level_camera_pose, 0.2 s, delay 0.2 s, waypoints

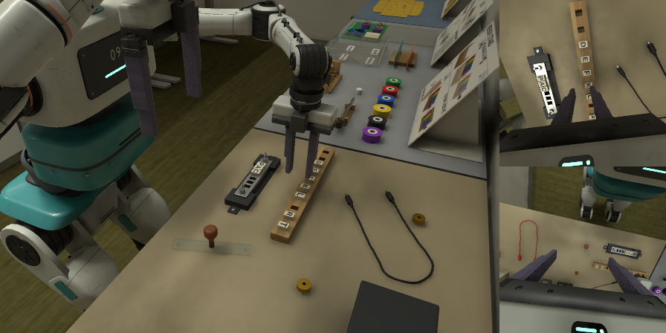R -120 284 571, 0 100 0, 35 0 94, 128. L 112 537 756, -1 100 0, 91 1 -42, 36. Base. Camera 613, 0 57 82, 100 0 0
R470571393500600500535500594128 L528634439499600500591501458036 B500500500

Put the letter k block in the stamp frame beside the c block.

L532643437500600500591500458036 B499500500
